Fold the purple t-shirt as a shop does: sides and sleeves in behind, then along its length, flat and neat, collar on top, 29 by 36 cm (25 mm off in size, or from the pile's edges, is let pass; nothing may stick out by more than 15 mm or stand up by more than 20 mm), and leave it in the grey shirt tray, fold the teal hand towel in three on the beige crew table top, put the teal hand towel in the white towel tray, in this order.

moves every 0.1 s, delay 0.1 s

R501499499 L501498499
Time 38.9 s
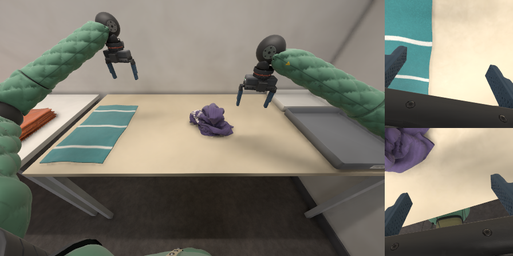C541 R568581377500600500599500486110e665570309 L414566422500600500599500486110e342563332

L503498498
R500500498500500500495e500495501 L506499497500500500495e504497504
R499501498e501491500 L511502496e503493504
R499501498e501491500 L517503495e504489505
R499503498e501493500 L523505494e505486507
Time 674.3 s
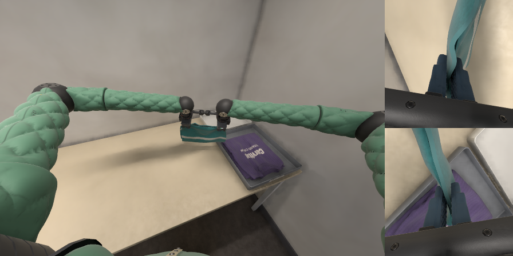C541 R544638401505594534512465593008e650570322 L496639407505594534486534407008e372561355

B508491495
R499498499 B506493496
B505495497
hold
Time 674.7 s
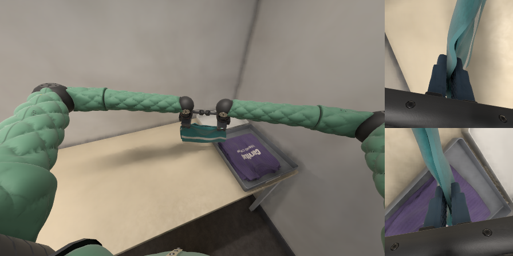C541 R544638401505594534512465593008e651570322 L496639407505594534486534407008e373561355

B501499500
hold
hold
hold
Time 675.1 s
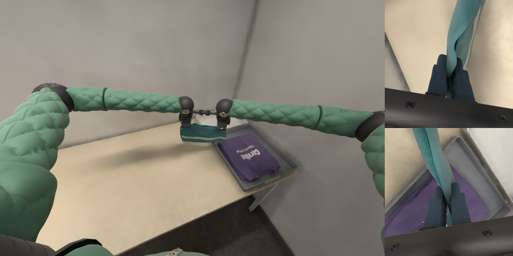C541 R544638401505594534512465593008e651570322 L496638407505594534486534407008e373561356

hold
hold
hold
hold
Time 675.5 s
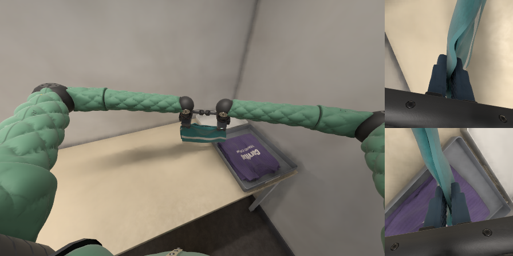C541 R544638401505594534512465593008e651570322 L496639408505594534486534407008e373561356

hold
hold
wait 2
R501498501 L501498501
R502498504 L502498503
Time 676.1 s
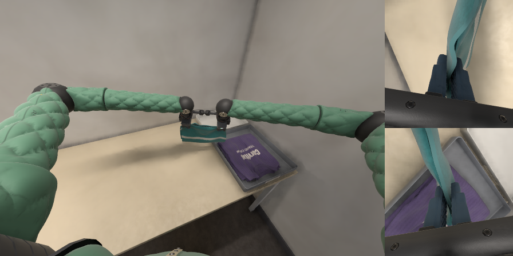C541 R544638401505594534512465593008e651570322 L496639408505594534486534407008e373561356

R504497509501499500500 L504497507501499500500
R505496514501498500500 L505496510501498500500
R508496518502498500500 L507496514502497500500
R509496521502497500500 L508496516502497500500
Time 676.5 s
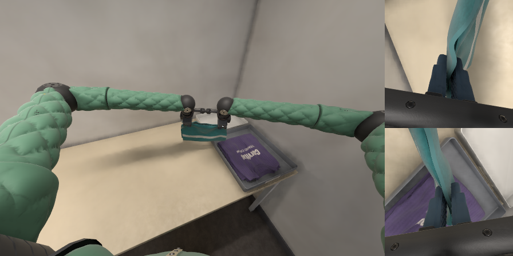C541 R546638406505594535510465593008e651570323 L497638411505594535488535407008e375561357

R510496524502497500500 L509496519502497500500
R510495526502497500500 L510495520502497500500
R510496527503496500500e493499506 L510495521503497500500e520501510
R511496529503496500500 L510495521503496500500e521502510
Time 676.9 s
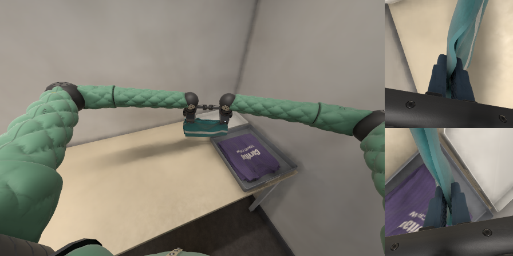C541 R549637416503593538506462592008e651570323 L501637420503593537492538408008e380561360

R511496528503496500500 L511496521503496500500e522503510
R511497527503497500500 L511497521503496500500e523505510
R511497528503496500500 L512497521503496500500e523503510
R512498529502496500500 L512498522503496500500
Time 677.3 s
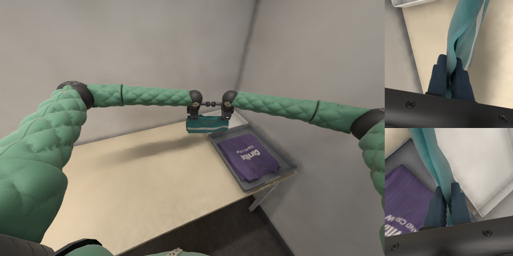C541 R554637428501591541501459591008e650568324 L506637429501591541497541409008e387561363

R514497532503495500500 L514497524503496500500
R515496533503495500500e489503508 L515496525503495500500
R516497535503495500500e487502510 L517497526503494500500
R515497536504495500500 L517497527503494500500
